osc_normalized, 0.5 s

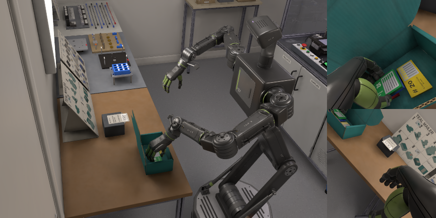R 326 -387 154, 0 0 -100, 96 26 0, 68, tips 15 6 125, 21 88 125, 4 88 125, -12 89 121, -27 90 109. L 541 22 45, 1 0 -100, -100 2 -1, 42, tips 15 -20 124, 21 -77 126, 4 -77 125, -12 -73 121, -27 -74 109. Base. Camera 908 1225 1278, -25 -76 -60, -96 28 4

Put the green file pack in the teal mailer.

[0.001, -0.002, -0.001, 0.000, 0.000, 0.000, -0.41, 0.000, 0.000, 0.000, 0.000, 0.000, 0.000, 0.000, 0.000, 0.000, 0.000, 0.000, 0.000, 0.000, 0.000, 0.000, 0.002, -0.001, -0.001, 0.000, 0.000, 0.000, -0.34, -0.004, 0.145, 0.011, 0.003, -0.114, 0.005, 0.000, -0.081, 0.004, 0.000, -0.088, -0.002, 0.000, -0.068, 0.000, 0.000, 0.000, 0.000]
